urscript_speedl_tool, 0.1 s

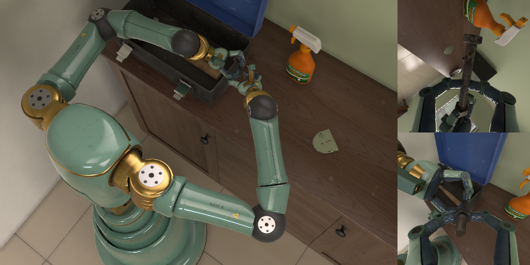R 42 1069 568, -22 53 82, 97 9 21, 12, tips 0 -13 85, 0 10 84. L 43 1090 591, 81 58 -12, 53 -62 57, 3, tips 0 9 84, 0 -5 84. Camera 1337, -6 93 36, 100 6 0

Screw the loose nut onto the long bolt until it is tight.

speedl(in_tool([-0.006, -0.003, 0.005, 0.00, 0.04, 1.98]), a=5) # right
rq_move(255) # right
set_thumb([0.000, 0.000, 0.000]) # right
set_index([0.000, 0.000, 0.000]) # right
speedl(in_tool([0.000, 0.000, 0.000, 0.00, 0.00, 0.00]), a=5) # left
rq_move(255) # left
set_thumb([0.000, 0.000, 0.000]) # left
set_index([0.000, 0.000, 0.000]) # left
